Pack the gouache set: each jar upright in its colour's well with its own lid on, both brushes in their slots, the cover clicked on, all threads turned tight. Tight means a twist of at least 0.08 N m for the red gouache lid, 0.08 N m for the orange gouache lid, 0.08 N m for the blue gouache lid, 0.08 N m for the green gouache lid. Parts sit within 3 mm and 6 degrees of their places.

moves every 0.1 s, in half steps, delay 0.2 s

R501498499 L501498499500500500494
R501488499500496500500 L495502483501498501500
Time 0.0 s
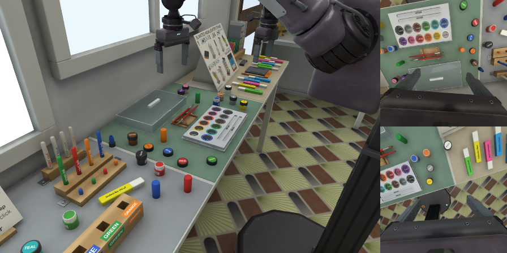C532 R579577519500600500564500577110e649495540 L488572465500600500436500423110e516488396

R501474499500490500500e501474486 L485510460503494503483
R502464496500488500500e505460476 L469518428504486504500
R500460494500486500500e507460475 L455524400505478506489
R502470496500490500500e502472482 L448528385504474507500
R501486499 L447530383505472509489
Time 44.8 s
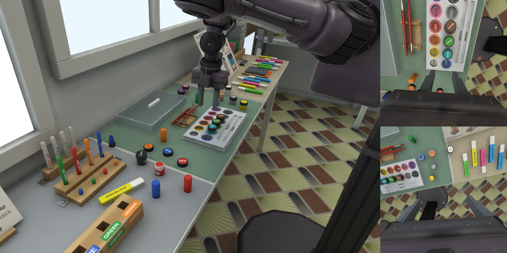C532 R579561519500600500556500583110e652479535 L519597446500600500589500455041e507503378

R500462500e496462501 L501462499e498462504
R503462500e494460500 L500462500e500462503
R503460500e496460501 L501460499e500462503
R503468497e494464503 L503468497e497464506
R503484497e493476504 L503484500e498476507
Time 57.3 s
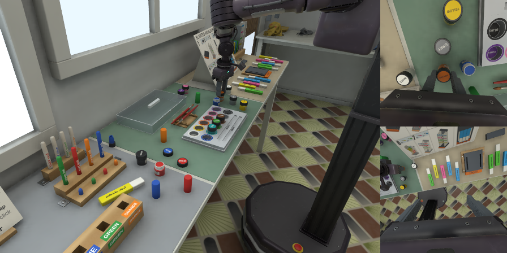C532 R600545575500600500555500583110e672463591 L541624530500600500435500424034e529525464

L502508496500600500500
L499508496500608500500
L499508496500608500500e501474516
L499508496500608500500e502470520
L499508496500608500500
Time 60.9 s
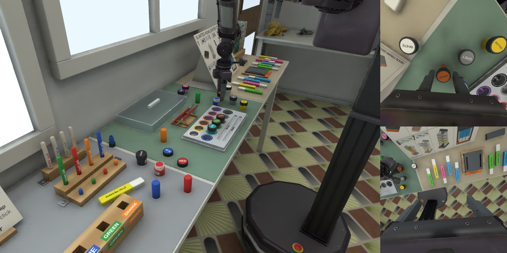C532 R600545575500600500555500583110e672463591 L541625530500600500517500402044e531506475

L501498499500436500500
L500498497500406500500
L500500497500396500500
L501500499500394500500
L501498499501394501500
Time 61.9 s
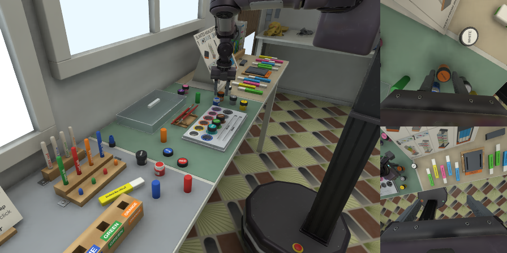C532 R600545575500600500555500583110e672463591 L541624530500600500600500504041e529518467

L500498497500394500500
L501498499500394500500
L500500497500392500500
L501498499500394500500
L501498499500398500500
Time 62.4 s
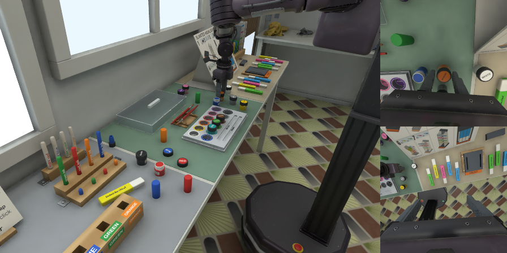C532 R600545575500600500555500583110e672463591 L541624530500600500548500588041e529525464

L501498499499422501483
L500500497499464501500
L501500499500492500500
hold
hold
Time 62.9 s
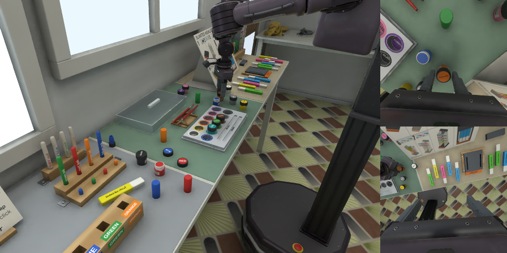C532 R600545575500600500555500583110e672463591 L541624530500600500474500597041e530530462

hold
L501500499500514500500
L501504499500538500500e500488508
L501510499500566500500
L501514499500592500500
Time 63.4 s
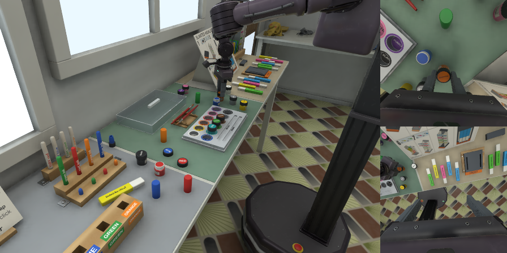C532 R600545575500600500555500583110e672463591 L541624530500600500478500598033e530530462

L502518496500606500500
L502522496500610500500
L502524496500612500500
L502524496499612499500e501480518
L500524494499610499500e502478523
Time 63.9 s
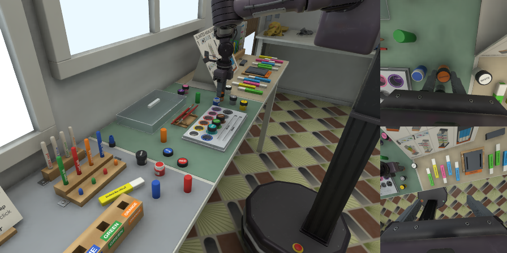C532 R600545575500600500555500583110e671463591 L541624530500600500558500581033e529524465

L500522494500610500500
L500522494500612500500
L500522494500612500500
L500522494500610500500
L499522496499610501500
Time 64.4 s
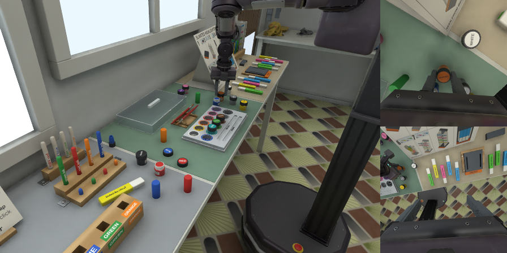C532 R600545575500600500555500583110e671463591 L541625530500600500599500489033e529516469

L497522494499612501500
L499522493499612499500
L499516493499600499500e510478526
L500504492500580500500e510474523
Re497502503 L502498493500554500500
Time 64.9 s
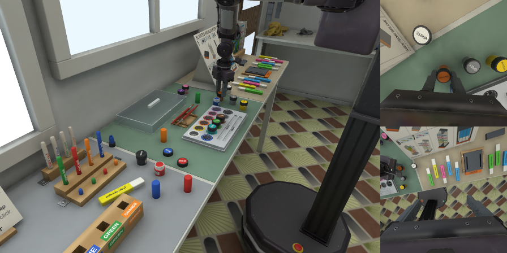C532 R600545575500600500555500583110e671463591 L541625531500600500541500409033e530508474

L502498496500524500500
hold
hold
hold
hold
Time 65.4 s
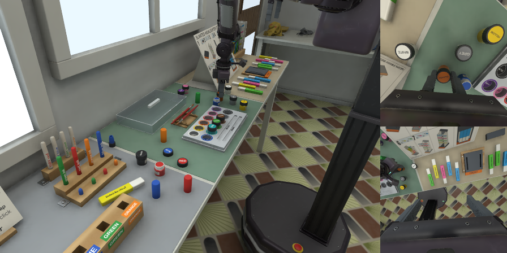C532 R599545575500600500555500583110e672463592 L541625530500600500500500400033e531504476

L500458497
L499420493500496500500
L491412470500480500500e490442460
L481426441500458500500e484454436
L470454411500430500500e472494395
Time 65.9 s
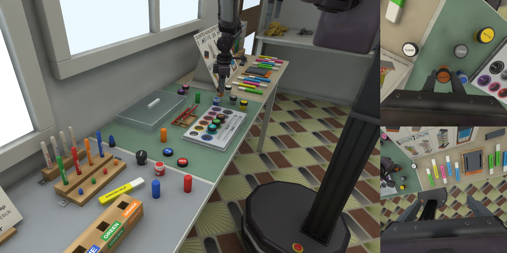C532 R599545575500600500555500583110e672463592 L541616530500600500501500400033e530498473

L458482386500408500500e472526371
L456498378500398500500e482540362
L457500385500396500500e497538367
L460500385499394499500
L460500385500394500500
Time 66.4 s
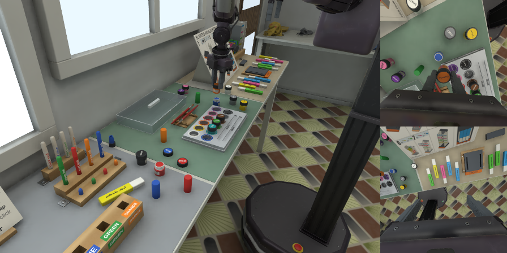C532 R600545575500600500555500583110e672463592 L532605505500600501566501425033e525497442

L458504384499398501500
L462512388499408501500
L474526418500432500500
L485536457500458500500
L494526484497480500500
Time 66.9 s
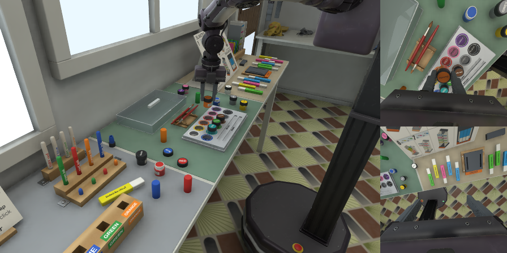C532 R600545575500600500555500583110e672463592 L520607473500600500599500512033e533504409

hold
hold
hold
hold
hold
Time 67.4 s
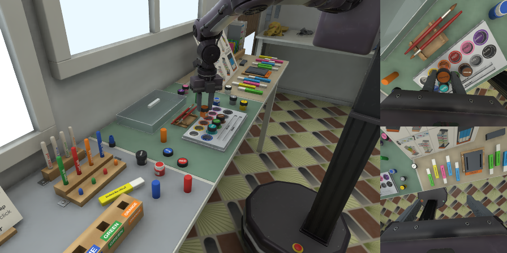C532 R599545575500600500555500583110e672463592 L518613468500600499595500532033e534506406

L504498502
hold
hold
hold
hold
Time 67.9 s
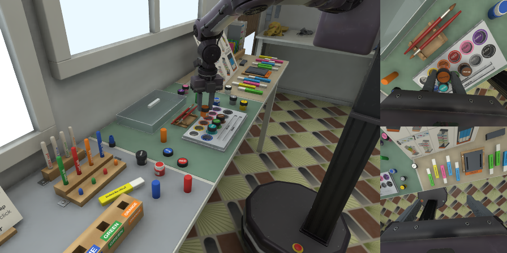C532 R599545575500600500555500583110e671463592 L518612468500600500595500531033e534506406

L503526500
L503554500501500501500
L501554501e492526518
L501540501501500501510e495526513
L503522500500500500508e497518508
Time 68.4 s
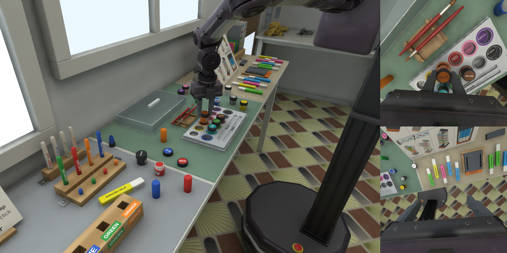C532 R599545575500600500555500583110e672463592 L518620468500600500595500531033e533507408

L503504500e497504506
hold
hold
hold
hold
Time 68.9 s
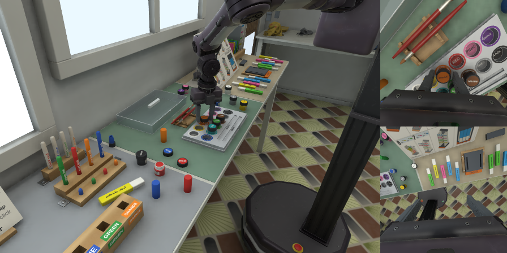C532 R600545575500600500555500583110e672463591 L518624468500600500595500531042e532511409

hold
L503462500
L503432500
L501438499
L500458492500492500503
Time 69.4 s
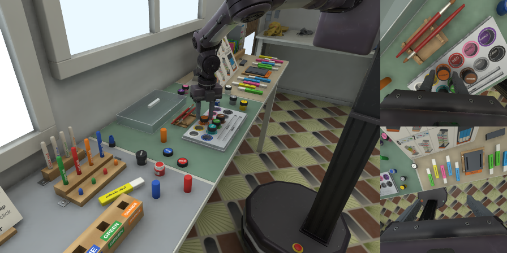C532 R599545575500600500555500583110e672463591 L518619468500600500595500531041e533510408

L485478451500458500500
L470494408500422500506
L468502391500402500500
L470502400500396500500
L473500408500394500500
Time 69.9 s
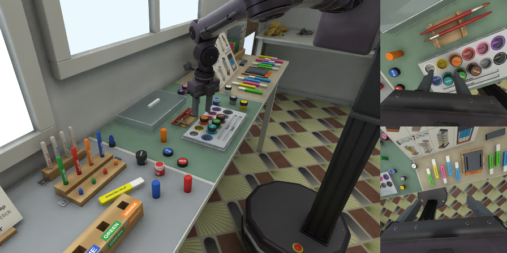C532 R599545575500600500555500583110e672463591 L514612454500600500574500567047e540508397

L473500414500394500500
L473500414499394501500
L473500411499394501500
L472502407500396500500e526504481
L472506404500400500500e520508487
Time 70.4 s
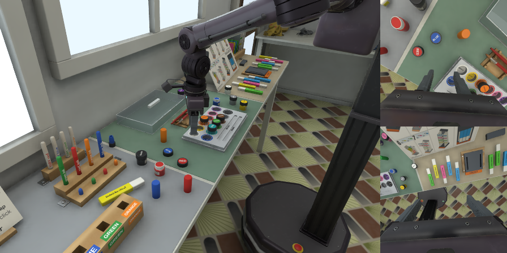C532 R599545575500600500555500583110e672463591 L505612429500600500482500598047e552508385

L476516424500420500500e509504498
L486524453500446500500e494502505
L494518478499474501500
L500504494499492501500
hold
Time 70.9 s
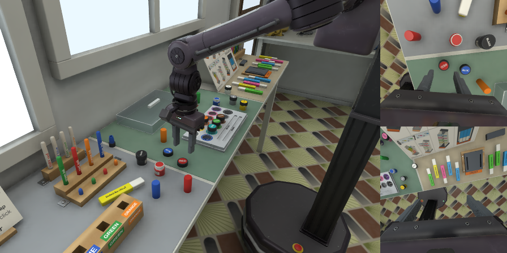C532 R599545574500600500555500583110e671463592 L499617409500600501420500560047e557509381

hold
hold
hold
L501518504
L501536504
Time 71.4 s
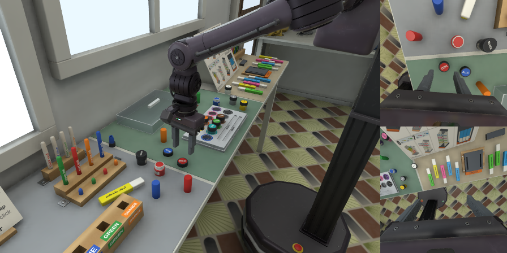C532 R599545575500600500555500583110e672463592 L499617409500600500419500559047e557509381

L501548501
L501552499
L503542500
L504526502
L503510500
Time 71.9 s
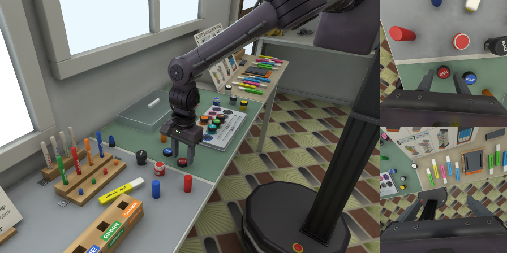C532 R599545575500600500555500583110e672463592 L499629409500600500420500559047e551509386

L503500500
L503498500
L503498500500500500477
hold
hold
hold
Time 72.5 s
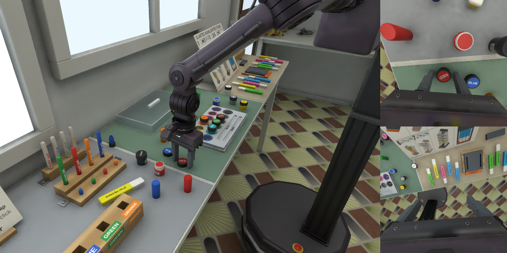C532 R599545575500600500555500583110e672463592 L499631409500600500420500559047e549510388

hold
hold
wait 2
L503470500
L499442499500498500500
L489432491500478500500
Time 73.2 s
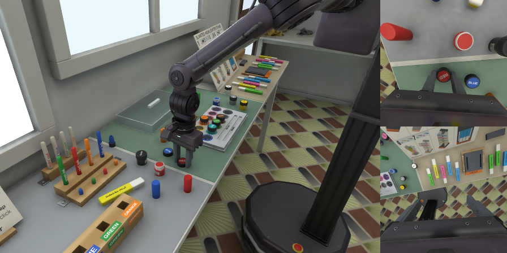C532 R599545575500600500555500583110e672463592 L499631409500600500420500559034e549510388

L479438484500452500500
L475458482500424500500
L477478483500404500500
L479488486499398499500
L482492486499396499500
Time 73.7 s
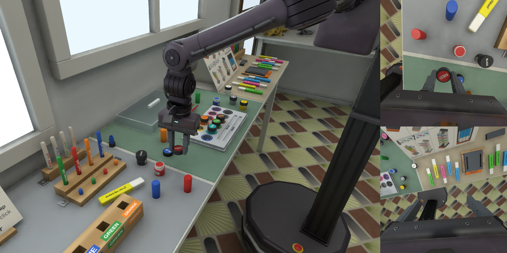C532 R600545575500600500555500583110e672463592 L495616406500600501404500528034e554509383

L484492488499396501500
L484494488499394501500
L485494487500394500500
L484494488501396501500
L482496486499396501500
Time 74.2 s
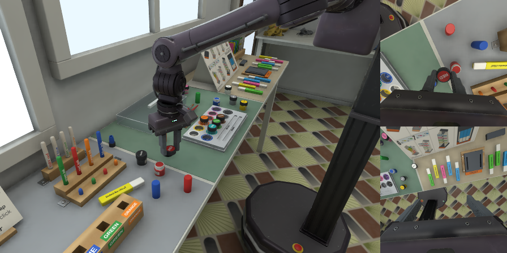C532 R599545575500600500555500583110e672463592 L489615402500600500424500434034e551509386

L482496486500396500500
L481496485500396500500
L481496485499400501500
L482496486499420501500
L488496490501442501500
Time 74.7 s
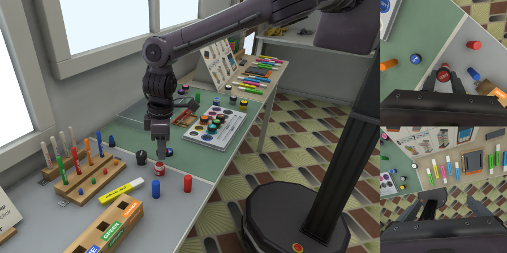C532 R599545575500600500555500583110e672463592 L484614399501600500504500400034e548509389

L495496494501468501500
hold
hold
hold
hold
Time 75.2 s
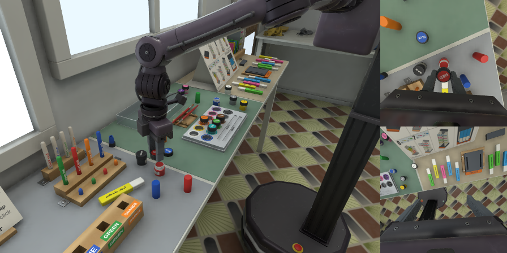C532 R599545575500600500555500583110e672463592 L480614396500600500557500418034e546509391

hold
L501498501
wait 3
L513508505
L519522509500498500500
L515532505
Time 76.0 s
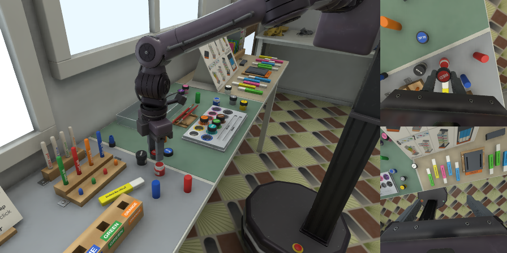C532 R599545575500600500555500583110e672463592 L480614396500600500557500418034e546509391

L507536502500500500500
L503532500
L501522501
L503510500
hold
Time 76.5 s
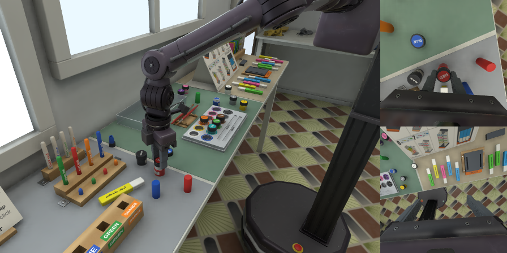C532 R599545575500600500555500583110e672463592 L482622398500600500557500418034e544511393

hold
L503502500500526500500
L503504500500554500500
L504506499499580501500
L504506499500600500500
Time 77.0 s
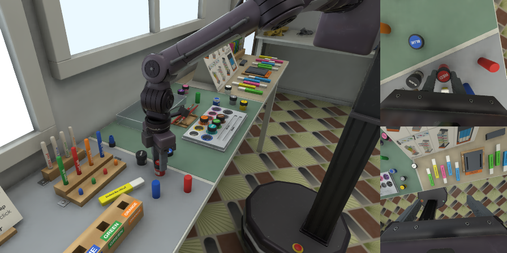C532 R600545575500600500555500583110e672463592 L482624397500600500551500414034e543511393

L504506499500608500500
L504506499500608500500
L504506499500608500500
L504506499500610500500
L504506499500610500500
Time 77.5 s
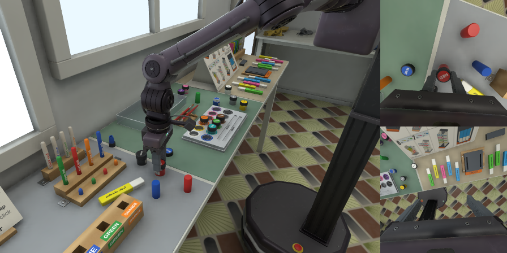C532 R600545575500600500555500583110e671463591 L482624398500600500464500407034e543511393

L503506497500608500500
L503506497500610500500
L503506497500610500500
L501506499500610500500
L501506499500608500500
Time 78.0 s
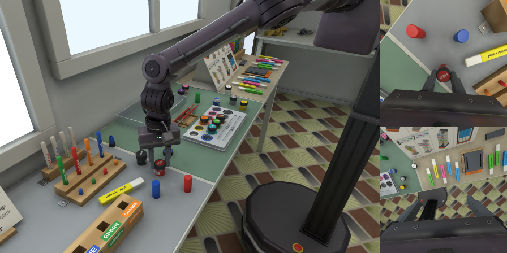C532 R600545575500600500555500583110e671463591 L482624398500600500402500483034e543511394

L501506499500608500500
L501506499500610500500
L501506499500610500500
L501506499500610500500
L501506499500610500500
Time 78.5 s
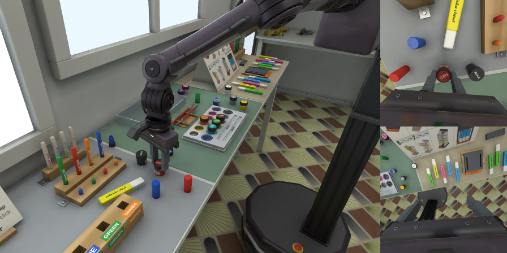C532 R600545575500600500555500583110e671463591 L482624398500600500434500576034e543511394

L501506499500610500500
L501506499500610500500
L501506501500610500500
L501506501500610500500
L501506501500610500500
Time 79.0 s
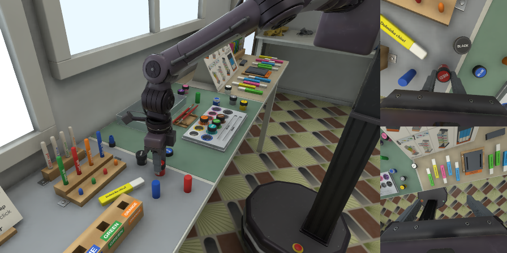C532 R600545575500600500555500583110e671463591 L482624397500600500532500595034e543511394

L503506500500608500500
L503506500499606499500
L504502502499590499500
L504500502500568500500
L503498500500538500500
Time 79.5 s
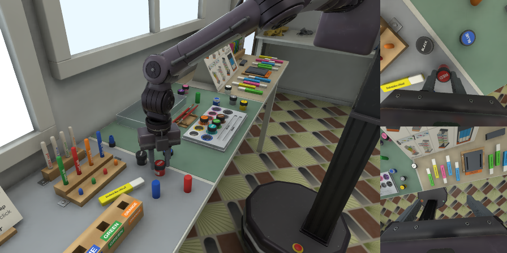C532 R600545575500600500555500583110e671463591 L482624397500600500597500523034e543511394

hold
hold
L504498502500500500510
L504498502500500500507
hold
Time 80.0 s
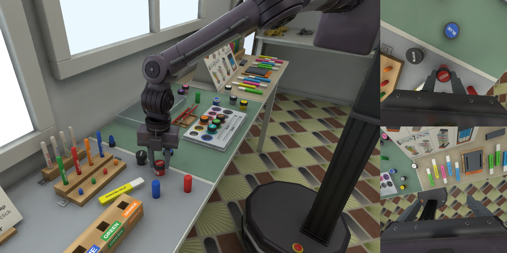C532 R599545575500600500555500583110e672463592 L482624398500600500600500491034e543511393

hold
L503498500500492500500
L503498500500456500500
L503498500500416500500
L503496500500394500500
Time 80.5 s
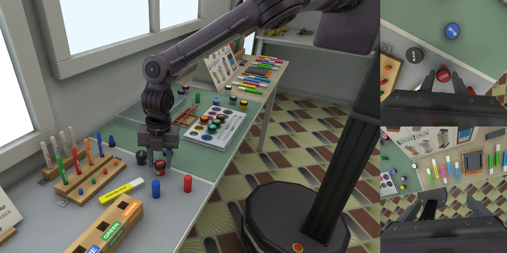C532 R599545575500600500555500583110e672463592 L482625398500600500600500499041e543511393

L503496500500388500500
L501498499499388501500
L503498500499388501500
L503496500500388500500e494496505
L503496500500386500500
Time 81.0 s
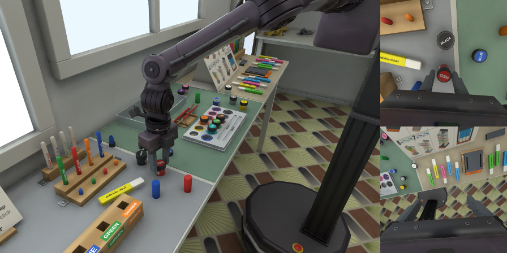C532 R599545575500600500555500583110e672463592 L482624397500600500554500584041e543511393

L500496503499386501500
L504500499499388501500
L503498500499388501500
L503496500500388500500
L503496500501388501500
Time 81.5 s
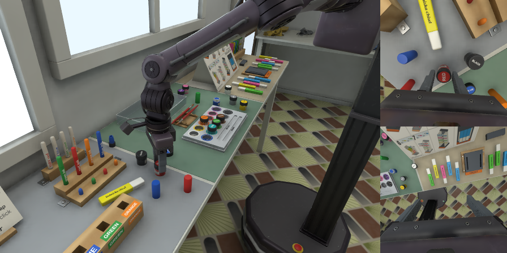C532 R599545575500600500555500583110e672463592 L482624397500600500451500587041e543511393

L503498500500388500500
L503498500500390500500
L503498500499400501483
L503496500499438501500
L504496502500478500500
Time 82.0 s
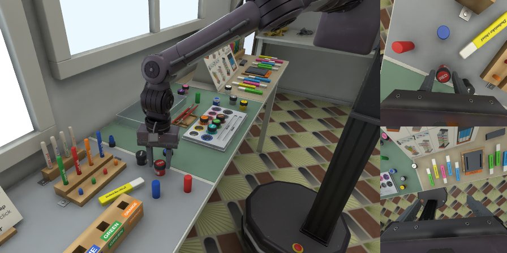C532 R599545575500600500555500583110e672463592 L482624397500600500400500501041e544512393

hold
L503498500
hold
L503498500500506500500
L503502500500526500500
L501508501500552500500
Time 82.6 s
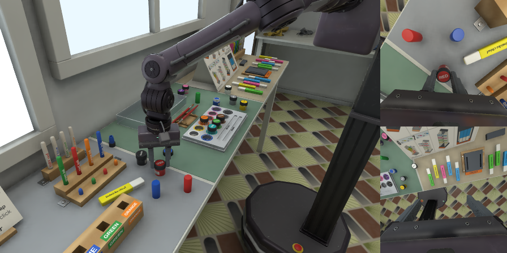C532 R599545575500600500555500583110e672463592 L482624397500600500402500482034e544512393

L501512501500580500500
L503516500501600499500
L503520500501610499500e491502511
L503522500500612500500e488500511
L503524500499612499500
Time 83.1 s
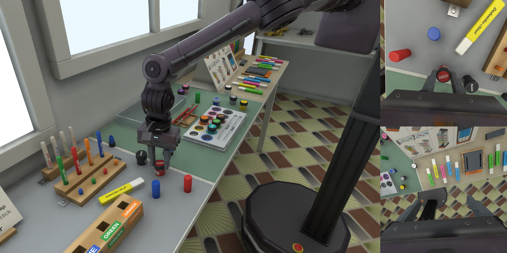C532 R600545575500600500555500583110e671463592 L482624397500600500408500539034e543512394

L503524500500612497500
L504524499501612499500
L504524499501612499500
L504522499499612499500
L504522499499612499500
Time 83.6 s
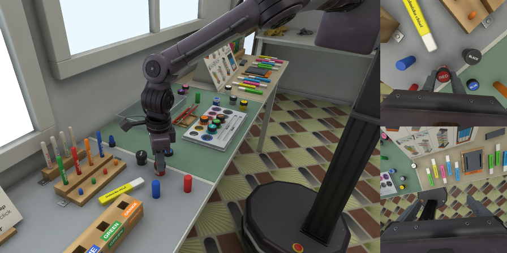C532 R600545575500600500555500583110e671463592 L482624398500600500487500599034e542511394

L504522499501612499500
L504522499501612499500
L503522497499612499500
L504520496499608499500
L504510496500592497500
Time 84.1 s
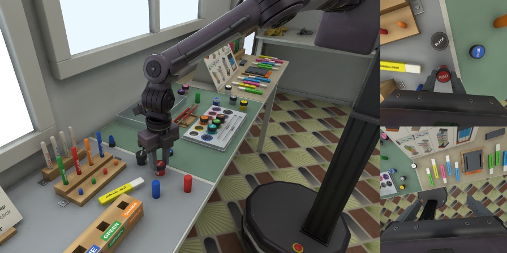C532 R600545575500600500555500583110e671463592 L482624398499600500580500560034e542511394

L504500496500570497500
L504498496500538500500
L504498499500512500500
hold
hold
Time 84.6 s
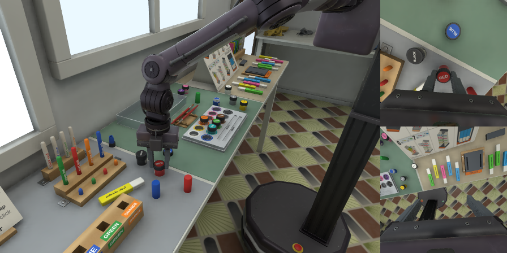C532 R599545575500600500555500583110e671463591 L482625398500600500600500492034e543511394

hold
hold
L503472500
L504442502
L512418519500498500500
